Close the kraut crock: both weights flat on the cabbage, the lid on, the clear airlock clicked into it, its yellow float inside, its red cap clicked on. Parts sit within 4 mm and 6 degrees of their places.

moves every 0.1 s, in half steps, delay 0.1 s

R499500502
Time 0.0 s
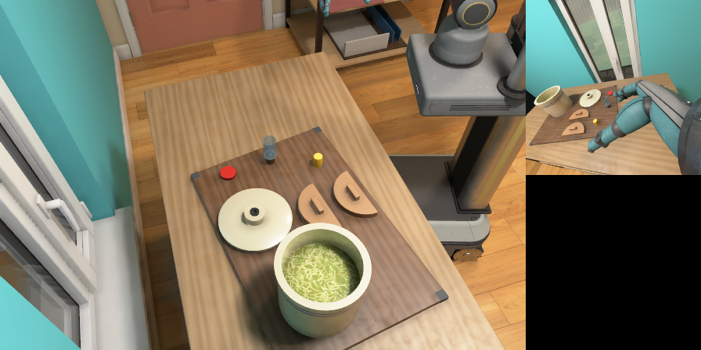C552 R544654500518551416402516489080t513490603i518589604m503589605e634606526

B501504503
B504514512
B507527524
B510540535
B512551544
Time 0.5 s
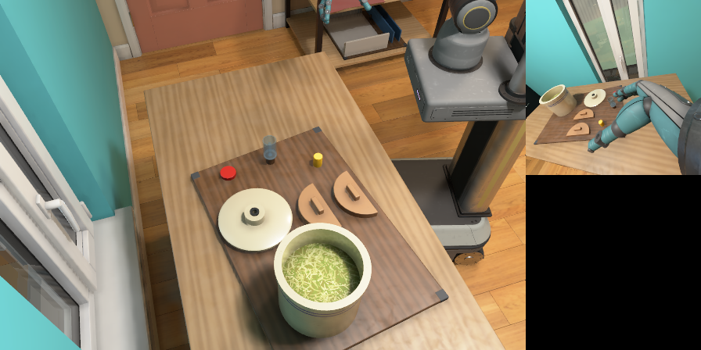C552 R543654489521551417402516485080t513490603i518589604m503589605e632606521

B514559550
B514562553
B514562554
B513559551
B512552545
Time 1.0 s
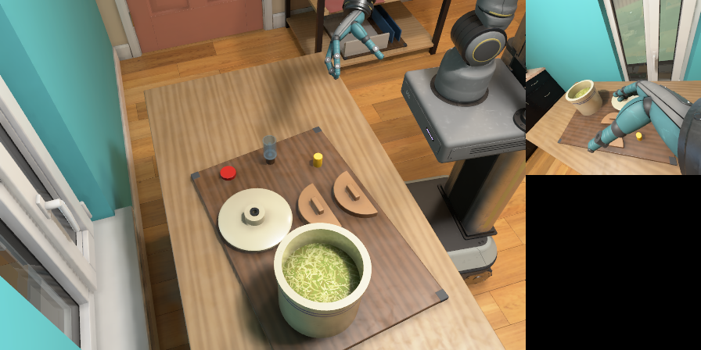C552 R544654440536551422407516467080t513490603i518589604m503589605e626606489

B510542536
B508529525
B504515513
hold
hold
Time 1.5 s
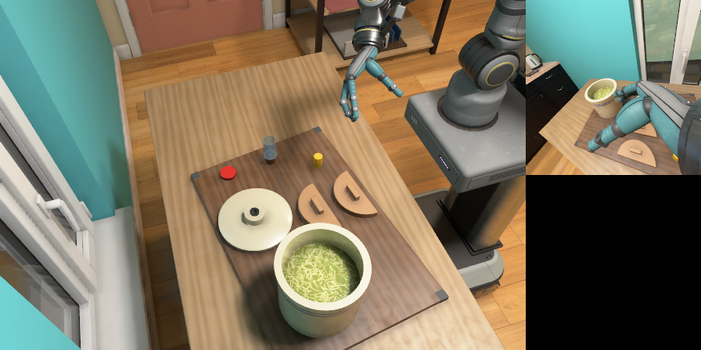C552 R548654414543551426410516459080t513490603i518589604m503589605e625606468

hold
hold
hold
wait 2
Ri499500500m500492500
Ri497500500m500471494
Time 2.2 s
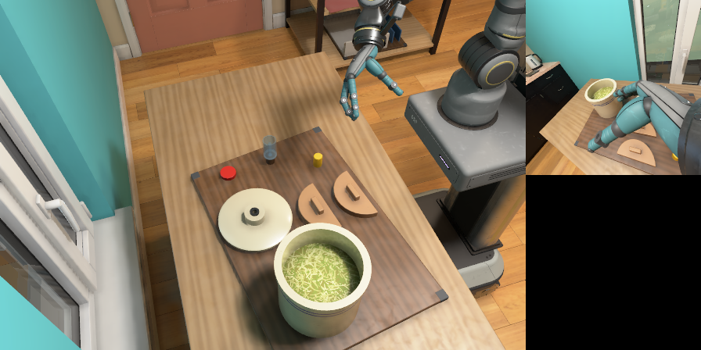C552 R548654415543551426410516459080t513490603i518589604m503589605e625606468

Ri496500500m501453476
Ri496500500m502457464
Rm502476467
hold
Rm500498492
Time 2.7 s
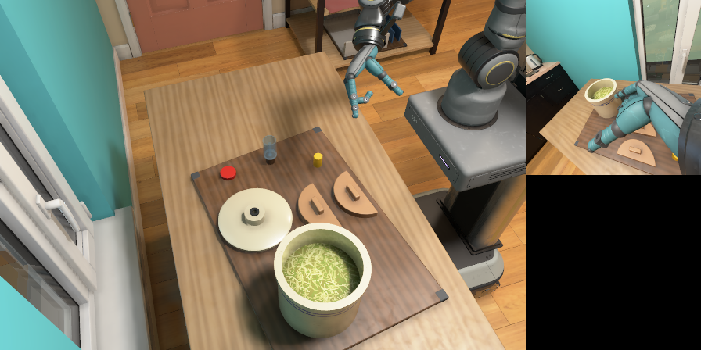C552 R548654415543551426410516459061t513490603i513588604m505538573e625606468

Rm500499495
Rm500500496
R497506497501502499500
R493518490504504499500
R487534480508508500500
